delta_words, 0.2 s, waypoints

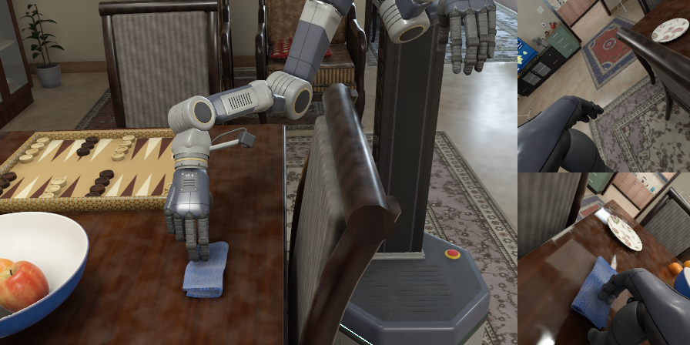R -128 553 771, 0 100 -8, -2 -8 -100, 43, tips 15 18 124, 23 75 125, 6 76 125, -10 40 66, -21 39 60. L 318 259 886, 0 100 0, 4 0 100, 96, tips 15 12 123, 21 -106 124, 4 -106 125, -13 -107 122, -28 -104 102. Camera 1316, -2 47 88, 100 5 0

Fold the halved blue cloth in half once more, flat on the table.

R left 1 down 1 near 1 tipaway 0 close 5t500504500i500497500m500496500r500500500l500501500 L right 0 tipaway 0
